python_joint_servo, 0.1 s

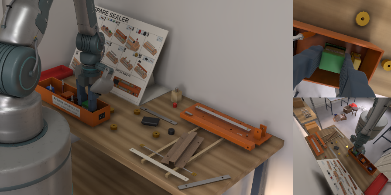R joints -29 43 122 1 15 -160, 419 218 48, 0 0 -100, 14 -99 0, 34. Torso joints 255. Base. Camera -418 -1043 895, 58 67 -47, 77 -64 4
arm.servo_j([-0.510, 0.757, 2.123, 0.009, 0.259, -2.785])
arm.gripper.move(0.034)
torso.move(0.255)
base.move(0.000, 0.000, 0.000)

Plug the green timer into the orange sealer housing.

arm.servo_j([-0.510, 0.764, 2.121, 0.010, 0.253, -2.787])
arm.gripper.move(0.001)
